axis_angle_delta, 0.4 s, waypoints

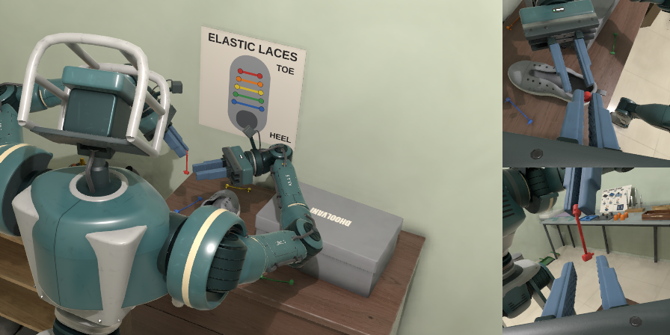R 441 16 214, -68 73 -5, 73 68 0, 24. L 418 52 277, 16 -60 -79, -97 -26 0, 8. Base. Camera -768 -614 1113, 78 32 -54, 42 -91 7

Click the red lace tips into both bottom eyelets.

right position: -0.4 -1.1 -0.2; rotation: -0.01 0.00 -1.00 15.9
left position: 0.0 0.0 0.0; gripper: 0.5
base: 0.0 0.0 0.0
